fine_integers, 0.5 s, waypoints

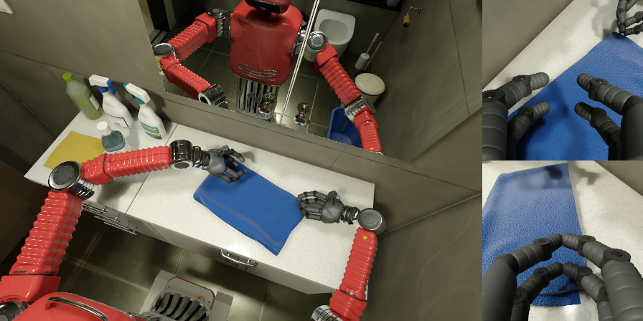R 638 -359 68, 19 84 -51, 94 -30 -15, 0, tips 18 -6 146, 18 6 147, -18 6 146, -18 -6 146. L 664 -106 127, 39 -69 -61, -87 -50 0, 29, tips 18 22 147, 18 -22 146, -18 -22 146, -18 22 146. Camera 257 -206 922, 48 11 -87, 32 -95 5
63758,-35860,6848,-18845,-12544,-9318,0,1847,-622,14622,1842,626,14658,-1842,602,14606,-1842,-641,14631,66380,-10613,12651,21482,-12430,10487,2887,1849,2248,14669,1842,-2239,14636,-1842,-2233,14629,-1842,2231,14615

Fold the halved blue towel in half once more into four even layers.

63710,-36714,7117,-21506,-8950,-10285,696,1847,-1442,14619,1842,1341,14661,-1842,1442,14605,-1842,-1442,14632,66357,-10619,12660,21484,-12429,10488,2927,1849,2273,14676,1842,-2274,14646,-1842,-2268,14638,-1842,2266,14624
